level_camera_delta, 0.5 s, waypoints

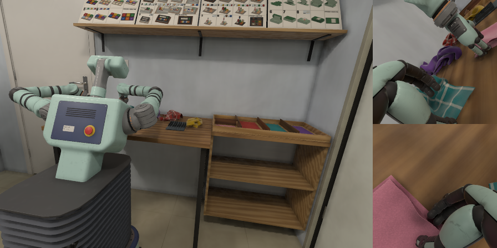R -400 332 1267, 61 79 -9, -78 62 12, 27, tips 13 20 104, 18 59 105, 3 59 106. L -619 276 1326, 39 91 16, -83 42 -35, 44, tips 13 -11 104, 18 -67 105, 4 -67 105. Base. Camera 1158, 2 27 96, 100 -6 0

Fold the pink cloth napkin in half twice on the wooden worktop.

R521499496499500502501t500501500i500499500m500500499 L500500500500500500499t500500500i500499500 B500500500
